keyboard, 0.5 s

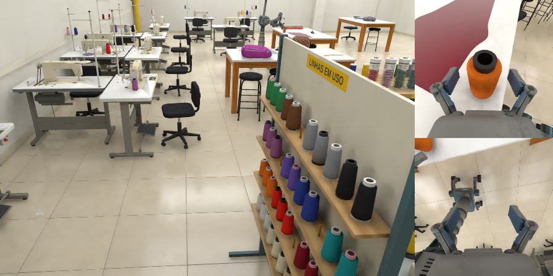R 1655 811 7867, 0 100 0, -9 0 -100, 96. L 1822 948 8040, 33 43 -84, -93 -1 -37, 96. Base. Camera 1119, 0 43 91, 100 -1 0

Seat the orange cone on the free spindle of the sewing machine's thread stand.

L> d4 f4 s9
